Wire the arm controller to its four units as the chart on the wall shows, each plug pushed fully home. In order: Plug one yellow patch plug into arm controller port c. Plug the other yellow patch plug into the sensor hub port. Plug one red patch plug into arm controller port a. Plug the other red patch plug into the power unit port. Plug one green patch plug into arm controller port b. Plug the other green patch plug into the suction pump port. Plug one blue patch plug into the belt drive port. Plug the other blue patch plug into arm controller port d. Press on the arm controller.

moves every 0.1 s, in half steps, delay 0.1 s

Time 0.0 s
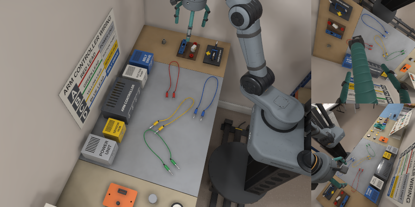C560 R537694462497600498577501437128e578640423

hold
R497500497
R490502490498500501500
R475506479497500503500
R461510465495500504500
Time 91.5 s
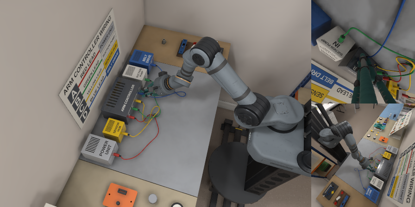C560 R482774427435573522569569476016e544665400

R500500500
R503500500
hold
R503500500
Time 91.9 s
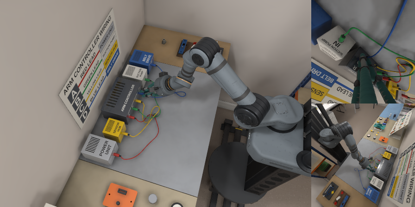C560 R482774427433571522568570478016e544665401

hold
hold
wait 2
R503500500500500500510
hold
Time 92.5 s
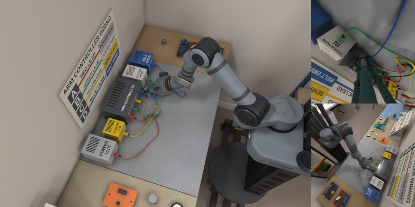C560 R482774427433571522567571478016e544665401

hold
hold
hold
hold
R509488495
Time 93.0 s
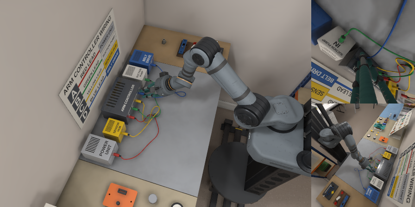C560 R482774427433571522568570478026e545665401

R524474491
R537462486
R546452484500500500540
R550446483500500500540
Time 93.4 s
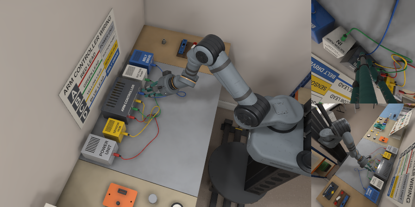C560 R487769426433571522567571478026e548660399

R552442481500500500540
R549446481499500498540e552448469
R544454485e552460463
R533466486e540472467
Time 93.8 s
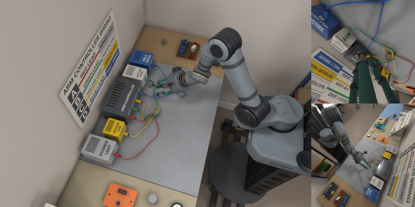C560 R498757422433571523567571478046e559648394

R522478492e528484477
R510490497e514492489
Re503498495
R500500500
